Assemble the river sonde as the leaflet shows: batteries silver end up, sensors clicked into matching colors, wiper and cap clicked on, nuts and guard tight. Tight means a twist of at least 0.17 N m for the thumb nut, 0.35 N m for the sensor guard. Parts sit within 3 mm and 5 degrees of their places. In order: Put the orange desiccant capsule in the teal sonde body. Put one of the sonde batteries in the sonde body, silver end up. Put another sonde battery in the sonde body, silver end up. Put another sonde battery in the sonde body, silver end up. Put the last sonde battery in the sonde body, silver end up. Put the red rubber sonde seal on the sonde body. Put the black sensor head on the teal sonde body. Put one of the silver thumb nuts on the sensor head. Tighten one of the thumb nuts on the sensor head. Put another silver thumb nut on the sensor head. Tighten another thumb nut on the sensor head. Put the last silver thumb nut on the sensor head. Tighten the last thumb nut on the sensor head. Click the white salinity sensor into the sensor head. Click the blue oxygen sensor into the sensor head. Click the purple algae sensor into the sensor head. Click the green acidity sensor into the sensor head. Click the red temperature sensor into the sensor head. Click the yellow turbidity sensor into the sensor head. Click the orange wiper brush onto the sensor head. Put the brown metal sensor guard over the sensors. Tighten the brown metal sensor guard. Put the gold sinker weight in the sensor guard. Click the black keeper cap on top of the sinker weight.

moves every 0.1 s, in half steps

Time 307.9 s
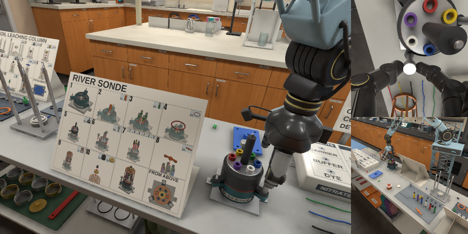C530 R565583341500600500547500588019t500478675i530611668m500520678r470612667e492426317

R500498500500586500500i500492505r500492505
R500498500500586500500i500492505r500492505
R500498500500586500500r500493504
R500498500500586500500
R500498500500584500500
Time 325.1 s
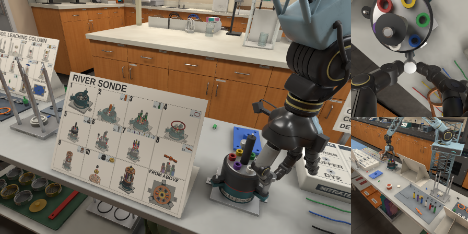C530 R566583341500600500590500543017t500480675i530609669m500520678r470607671e490427324

R500498500500514500500i500492505
R500498500500512500500i500492505r500503498
R500498500500510500500i500492504
R499498502500508500500i500493503r500504497
R499498502500508500500
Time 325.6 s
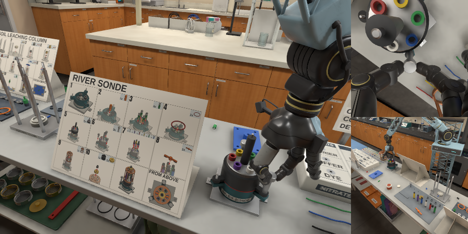C530 R566583340500600500593500536017t500479675i530598675m500520678r470604673e489427325

Ri500497502
R499498502500506500500
hold
R499498502499506502500
hold
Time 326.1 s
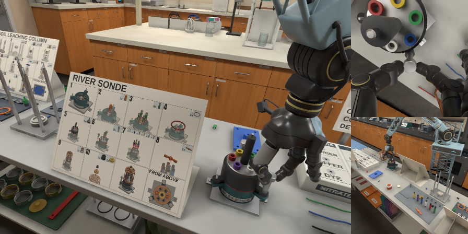C530 R566583340500600500595501531017t500479675i530595677m500519678r470602674e489428326

R498498504500506500500
R498498504500506500500
R498498504500506500500
R500500500500498500500
hold
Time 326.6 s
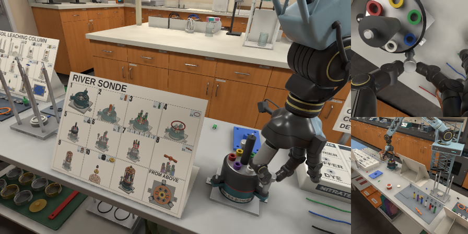C530 R566583340500600500595500531016t500480675i530595677m500519678r470602674e489428326

R499500502500500500500
hold
hold
R499500502500502500500
R500500500500504500500
R500500500500506500500
